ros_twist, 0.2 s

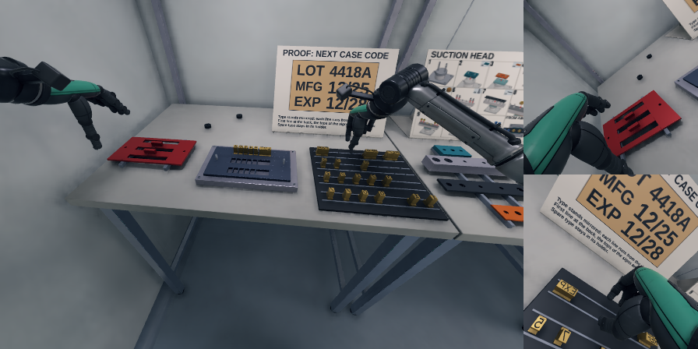R 667 -300 61, 0 0 -100, 99 -16 0, 16, tips 15 25 124, 15 69 125, 6 43 74, -10 40 66, -22 39 59. L 612 332 150, 24 -4 -97, -96 15 -24, 96, tips 15 12 123, 21 -106 124, 4 -106 125, -13 -107 122, -28 -104 102. Base. Camera 181 -4 372, 74 -4 -67, -5 -100 1

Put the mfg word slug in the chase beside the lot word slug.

right_twist: {linear: {x: -0.020, y: -0.189, z: -0.009}, angular: {x: 0.00, y: 0.00, z: 0.02}}
right_gripper: {position: 0.016}
right_thumb: {thumb_x: 0.000, thumb_y: 0.000, thumb_z: 0.000}
right_index: {index_x: 0.000, index_y: 0.000, index_z: 0.000}
right_middle: {middle_x: 0.000, middle_y: 0.000, middle_z: 0.000}
right_ring: {ring_x: 0.000, ring_y: 0.000, ring_z: 0.000}
right_little: {little_x: 0.000, little_y: 0.000, little_z: 0.000}
left_twist: {linear: {x: 0.000, y: 0.000, z: 0.000}, angular: {x: 0.00, y: 0.00, z: 0.00}}
left_gripper: {position: 0.096}
left_thumb: {thumb_x: 0.000, thumb_y: 0.000, thumb_z: 0.000}
left_index: {index_x: 0.000, index_y: 0.000, index_z: 0.000}
left_middle: {middle_x: 0.000, middle_y: 0.000, middle_z: 0.000}
left_ring: {ring_x: 0.000, ring_y: 0.000, ring_z: 0.000}
left_little: {little_x: 0.000, little_y: 0.000, little_z: 0.000}
cmd_vel: {linear: {x: 0.000, y: 0.000}, angular: {z: 0.00}}
